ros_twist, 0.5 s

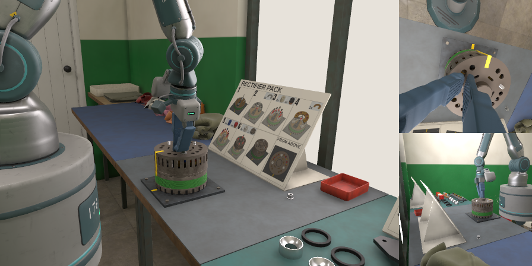R 361 164 136, -6 22 -97, -30 93 22, 5. Camera 327 -632 399, 10 96 -27, 99 -11 0

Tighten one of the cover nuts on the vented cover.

twist: {linear: {x: 0.001, y: -0.003, z: 0.009}, angular: {x: 0.00, y: 0.02, z: 0.01}}
gripper: {position: 0.009}
